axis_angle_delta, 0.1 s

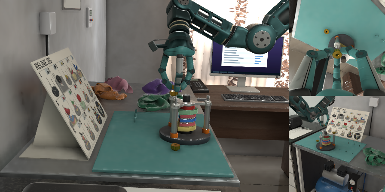R 559 70 189, 0 0 -100, 3 -100 0, 21, tips 0 -18 152, 17 10 152, -17 10 152. Base. Camera 636 1129 400, 2 -97 -23, -100 -3 3

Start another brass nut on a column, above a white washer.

position: 0.0 -0.1 -0.8; gripper: 0.6; thumb: 0.0 1.0 -0.4; index: -1.1 -0.6 -0.5; middle: 1.4 -0.9 -0.7
base: 0.0 0.0 0.0
